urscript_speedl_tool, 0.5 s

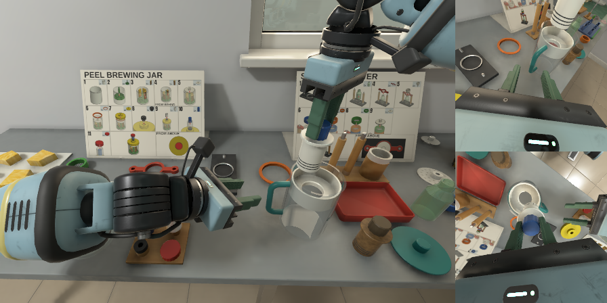R 164 189 318, 0 100 1, -76 0 -65, 33. L 36 320 282, 71 48 51, 58 0 -82, 44. Base. Camera 469, 0 61 79, 100 0 0

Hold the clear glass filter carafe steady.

speedl(in_tool([0.034, -0.028, 0.027, 0.01, 0.00, -0.04]), a=5) # right
rq_move(254) # right
speedl(in_tool([-0.002, 0.014, 0.056, 0.00, 0.00, 0.00]), a=5) # left
rq_move(153) # left
set_base([0.000, 0.000, 0.000])
